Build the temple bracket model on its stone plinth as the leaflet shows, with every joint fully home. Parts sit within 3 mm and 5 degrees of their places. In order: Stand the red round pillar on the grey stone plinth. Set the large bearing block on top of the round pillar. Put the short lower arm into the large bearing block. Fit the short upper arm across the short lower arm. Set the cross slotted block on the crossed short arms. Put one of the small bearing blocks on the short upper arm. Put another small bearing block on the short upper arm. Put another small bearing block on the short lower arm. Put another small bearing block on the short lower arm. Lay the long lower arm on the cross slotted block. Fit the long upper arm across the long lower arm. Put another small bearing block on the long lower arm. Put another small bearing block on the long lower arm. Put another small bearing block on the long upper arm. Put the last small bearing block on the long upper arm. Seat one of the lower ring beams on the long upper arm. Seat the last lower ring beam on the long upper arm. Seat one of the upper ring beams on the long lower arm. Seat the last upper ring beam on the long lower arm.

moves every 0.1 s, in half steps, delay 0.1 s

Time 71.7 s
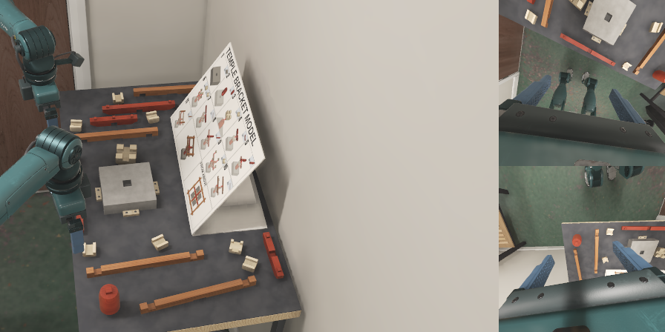C547 R439775451500600500458500591110e402716386 L413781529499600500543500409110e367742587

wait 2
R501500496
R502498492500504500500
R503496486502506499500
R504496483502508499500e487502486
R506498477502508499500e483500485
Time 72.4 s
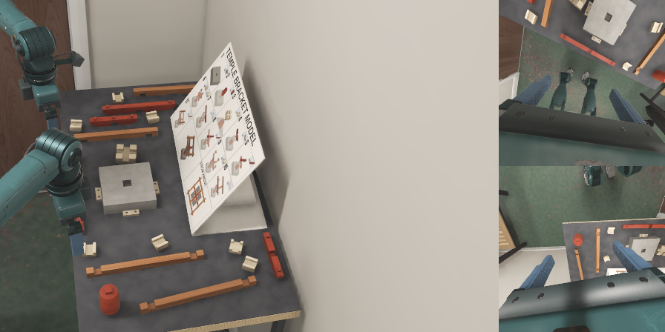C547 R439774450501600501460499592110e401717385 L413781529499600500543500410110e367742587

R507496473502510499500e482502483
R508496469504512499500e481508479
R507496465504516499500e477510476
R505498462506516500500e476514473
R505500462506516500500e474518471
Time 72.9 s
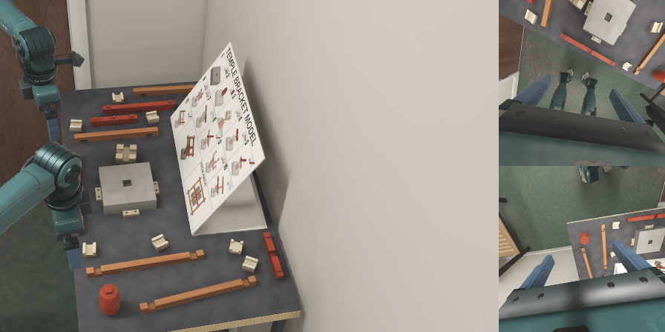C547 R441773442502600504471496596110e396719380 L413781529499600500543500410110e367742587

R504502460508516500500e474520471
R504504460508518500500e473524468
R502508459510518501500e473528468
R501512463512518503500e475532469
R498514467512516503500e478538472
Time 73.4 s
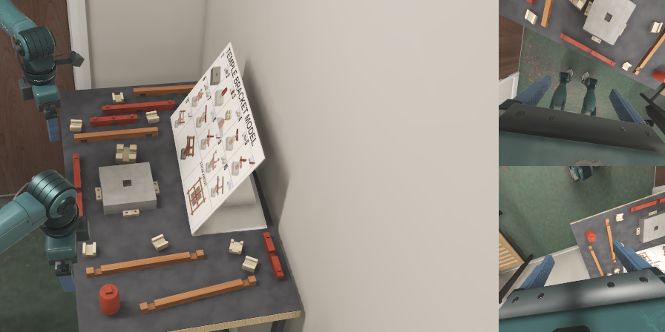C547 R442775431503599513486488598110e389725372 L413781529499600500543500410110e367742587

R499518473513514505500e482542473
R497522479515512506500
R498524485515512506500
R496528493515510506500e493552480
R496530501515508508500e500556484
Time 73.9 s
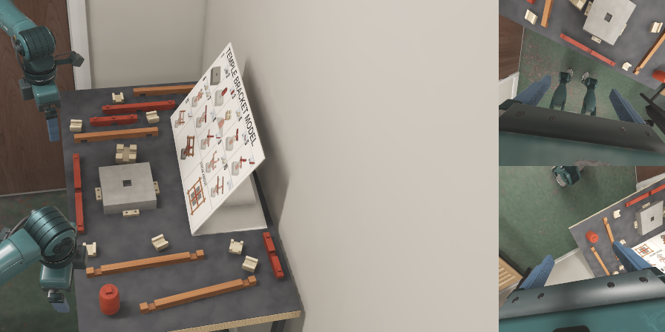C547 R442780426500597526499474597110e384736365 L413781529499600500543500410110e367742587

R498530510515504508500e509556490
R500530516515502508500e514552495
R498528526515498508500e517550498
R497526534513496507500e524550502
R498524541511494507500e531542508
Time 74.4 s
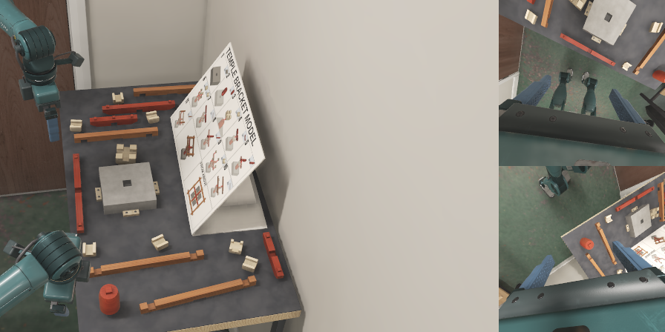C547 R441788430494592539503462592110e386750362 L413781529499600500543500410110e367742587

R497520545509492506500e536534511
R496516547505490505500
R496514550503488505500
R497510551501486502500e544516523 Le498500500
R497506551500486502500e542506523
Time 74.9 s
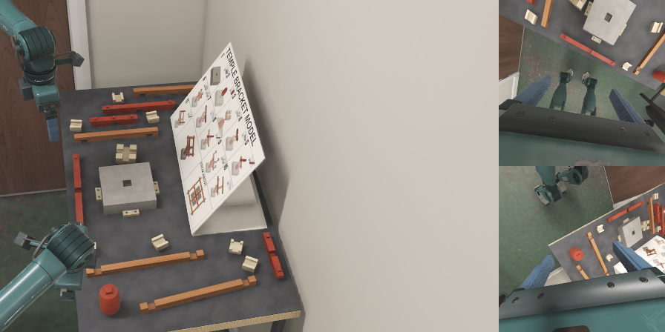C547 R440792442485589542497457590110e396760366 L413781529499600500543500410110e367742587

R497502551496486499500e545494528 Le500500500
R496502548494486499500e544490530
R496498540492486498500e536484528 Le500498498
R496498534490488498500e534480529
R498496531487490495500e530474528
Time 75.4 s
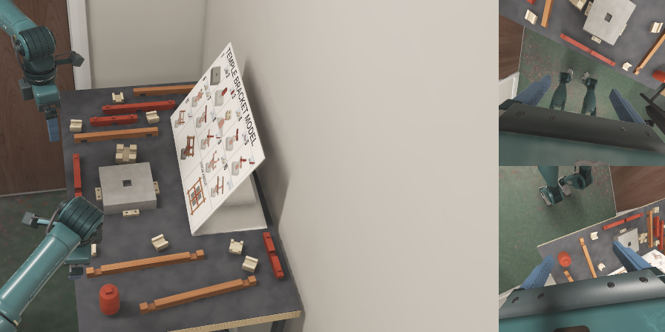C547 R439793454481591536486461591110e406758373 L413781529499600500543501410110e367742587

R500494525485490492500e530468530
R501492519485490492500e524466527
R503492513485492492500e519464523
R504492507485494492500e513458522
R505490505486496490500e510462519
